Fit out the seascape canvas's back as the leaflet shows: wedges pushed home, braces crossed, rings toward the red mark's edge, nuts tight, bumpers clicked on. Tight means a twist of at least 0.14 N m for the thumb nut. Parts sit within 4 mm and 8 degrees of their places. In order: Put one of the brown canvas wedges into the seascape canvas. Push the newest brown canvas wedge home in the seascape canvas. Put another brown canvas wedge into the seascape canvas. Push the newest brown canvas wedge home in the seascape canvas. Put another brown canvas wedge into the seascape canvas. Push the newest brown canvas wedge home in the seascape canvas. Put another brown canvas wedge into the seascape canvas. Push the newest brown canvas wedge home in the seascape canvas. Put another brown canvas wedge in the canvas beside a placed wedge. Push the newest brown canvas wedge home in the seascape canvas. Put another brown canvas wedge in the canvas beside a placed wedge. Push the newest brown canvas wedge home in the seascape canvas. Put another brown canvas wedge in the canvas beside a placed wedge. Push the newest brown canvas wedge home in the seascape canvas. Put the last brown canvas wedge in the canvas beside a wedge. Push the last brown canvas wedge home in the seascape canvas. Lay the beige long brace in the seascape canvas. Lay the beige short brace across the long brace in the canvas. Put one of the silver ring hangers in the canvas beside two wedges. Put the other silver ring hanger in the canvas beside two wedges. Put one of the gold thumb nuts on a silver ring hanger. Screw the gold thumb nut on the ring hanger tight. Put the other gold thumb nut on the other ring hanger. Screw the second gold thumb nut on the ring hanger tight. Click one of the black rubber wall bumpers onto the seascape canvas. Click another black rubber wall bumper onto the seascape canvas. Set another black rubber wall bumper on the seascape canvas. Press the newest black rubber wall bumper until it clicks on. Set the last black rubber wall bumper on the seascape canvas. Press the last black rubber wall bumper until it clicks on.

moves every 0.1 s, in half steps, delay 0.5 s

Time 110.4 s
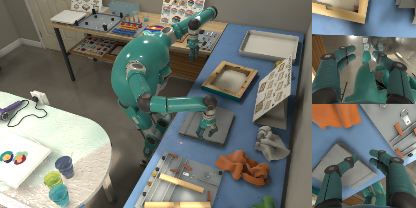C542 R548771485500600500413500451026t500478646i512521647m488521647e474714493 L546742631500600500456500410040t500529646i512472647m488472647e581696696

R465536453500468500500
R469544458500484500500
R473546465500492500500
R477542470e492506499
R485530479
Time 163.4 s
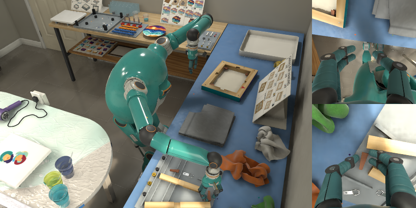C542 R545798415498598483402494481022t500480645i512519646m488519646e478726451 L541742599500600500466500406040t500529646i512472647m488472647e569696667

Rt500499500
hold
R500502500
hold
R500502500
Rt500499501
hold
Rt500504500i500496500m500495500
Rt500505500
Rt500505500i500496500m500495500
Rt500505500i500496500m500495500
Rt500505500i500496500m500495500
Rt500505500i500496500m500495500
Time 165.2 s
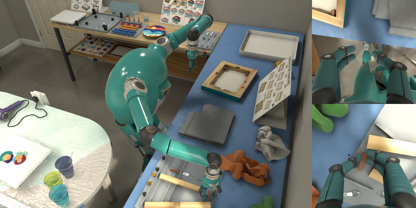C542 R545799415498598483402494481008t500487645i512513646m488512647e478726451 L541742599500600500466500406040t500529646i512472647m488472647e569696667

Rt500502499i500500499m500498499
Rt500506498i500498499m500495498
hold
hold
hold
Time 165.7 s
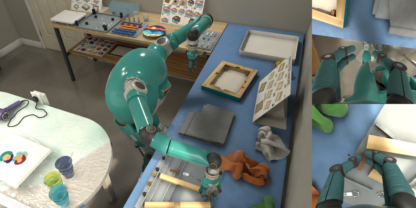C542 R545799415498598483402494481005t500487645i512507646m488511647e478726451 L541742599500600500466500406040t500529646i512472647m488472647e569696667

Rm500496499
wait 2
R500496500
R501490502
R503474503t500503499i500498499
R504458507500506500500t500504499m500496499
R511446522500518500500t500502499m500497499
R517446541500532500500i500501500m500498499
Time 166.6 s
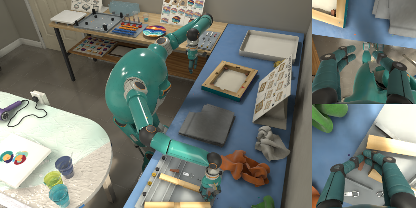C542 R545799415498598483402494481000t500492644i512506646m488509646e478726451 L541742599500600500466500406040t500529646i512472647m488472647e569696667

R528454563500548500500
R536464579501560502500t500501500
R541472591500568503500m500497499
R541476597500574503500t500502499i500499500m500496499
R541476597501576502500t500503498i500498499m500496498
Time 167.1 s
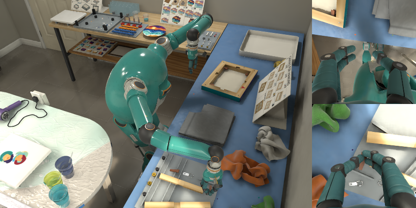C542 R546789419496598483401495490000t500492644i512504645m488509647e478723451 L541742599500600500466500406040t500529646i512472647m488472647e569696667

R541476594501574502500t500505498m500495498
R542476596501574502500t500505498i500497499
R542478596501574502500t500506497m500493497
R539478595501576502500e547492528
R538478594500574500500
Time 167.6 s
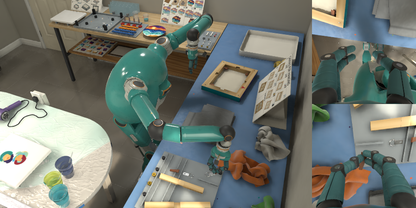C542 R556780443486598489413494550000t500492644i512505645m488508646e488721454 L541742599500600500466500406040t500529646i512472647m488472647e569696667

R535478584500566500500m500493497
R528482570501556502500
R522488550501540502500
R513494531500526500500
R507496515t500503499i500501500m500495498
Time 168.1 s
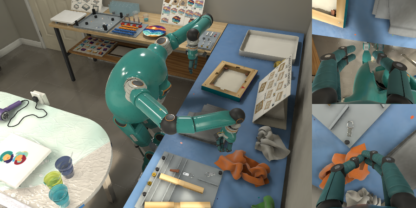C542 R567773470482598502467492594000t500492644i512503644m488509646e502720462 L541742599500600500466500406040t500529646i512472647m488472647e569696667

R501498504502504499500t500501500i500502501m500497499
hold
Rt500501500
Ri500501500
hold
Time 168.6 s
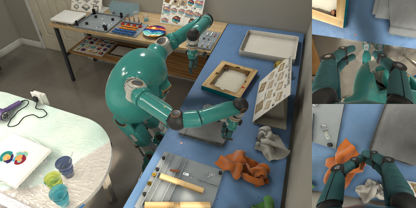C542 R573770485483598509507492599000t500492644i512503644m488509647e509720467 L541742599500600500466500406040t500529646i512472647m488472647e569696667

hold
R502500499
hold
hold
hold
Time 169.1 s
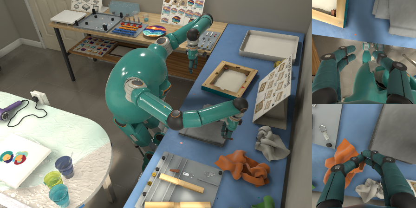C542 R573769485484598510507491599000t500492645i512505645m488508646e509720467 L541742599500600500466500406040t500529646i512472647m488472647e569696667

B500501501
B501504506
R500500500 B503509513
B505514519
B506518525
B506522531
B507526536
